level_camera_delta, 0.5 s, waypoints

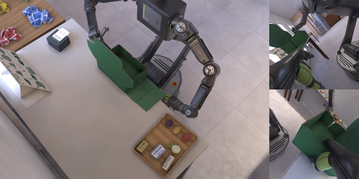R -161 1709 1240, -2 100 -2, 78 0 -63, 2, tips 18 39 123, 20 57 124, 4 56 124, -12 55 120, -27 56 108. L 261 1800 940, -33 89 31, 59 45 -67, 96, tips 15 12 123, 20 -102 126, 4 -106 125, -13 -107 122, -28 -102 103. Base. Camera 2506, 1 87 50, 100 -1 0

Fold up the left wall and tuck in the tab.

R500506500500500499498t502537478i500476488m500491495r500498499l500500500 L500440500500499499500t500500500i500497499m500501500r500501500l500498499 B501500500
